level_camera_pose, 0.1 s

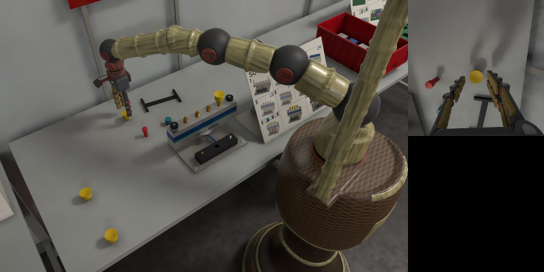R -338 951 1069, 0 100 1, -59 0 81, 58. Base. Camera 1018, -1 72 69, 100 1 0
R415738517500600501441500581058 B500500500

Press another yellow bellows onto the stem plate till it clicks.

R415743517500600501441499581050
